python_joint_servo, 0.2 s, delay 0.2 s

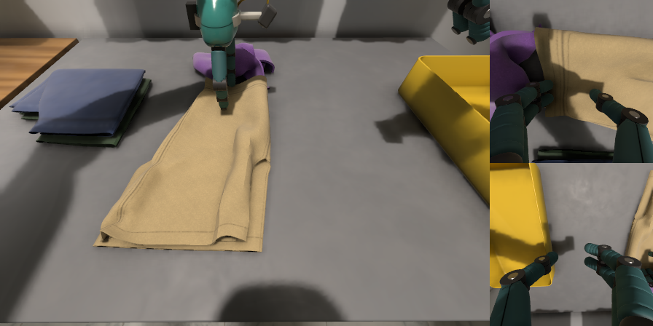R joints 90 76 -79 118 96 -80 -29, 402 -240 962, 0 0 -100, 0 100 0, 39, tips 0 -29 146, 12 27 147, -12 27 147. L joints 82 25 -77 65 -100 78 -123, 529 38 809, 1 0 -100, -100 0 -1, 54, tips 0 36 146, 12 -35 147, -12 -35 147. Torso joints 480. Base. Head 0 52. Camera 183 0 1027, 62 0 -79, 0 -100 0
right.servo_j([1.578, 1.324, -1.387, 2.064, 1.672, -1.401, -0.498])
right.gripper.move(0.039)
right.move_thumb(0.000, -0.029, 0.146)
right.move_index(0.012, 0.027, 0.147)
right.move_middle(-0.012, 0.027, 0.147)
left.servo_j([1.435, 0.443, -1.342, 1.136, -1.746, 1.361, -2.153])
left.gripper.move(0.054)
left.move_thumb(0.000, 0.036, 0.146)
left.move_index(0.012, -0.035, 0.147)
left.move_middle(-0.012, -0.035, 0.147)
torso.move(0.480)
base.move(0.000, 0.000, 0.000)
head.move(0.000, 0.907)

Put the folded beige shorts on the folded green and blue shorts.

right.move_thumb(0.000, -0.028, 0.146)
left.servo_j([1.430, 0.438, -1.345, 1.128, -1.749, 1.354, -2.156])
left.move_index(0.012, -0.034, 0.147)
